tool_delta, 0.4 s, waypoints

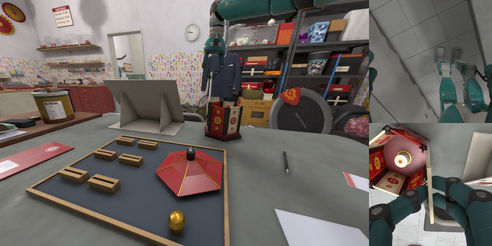R 121 -13 597, -6 100 0, -99 -6 12, 0, tips 0 -9 145, 12 7 147, -12 7 146. L -396 -61 -38, 0 100 0, 70 0 72, 126, tips 0 75 145, 12 -74 147, -12 -74 147. Base. Head -46 20. Camera 272, 0 34 94, 100 0 0

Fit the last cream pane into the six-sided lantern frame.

R496491582t500515492i500487494m500488494 L500500500 B500500500
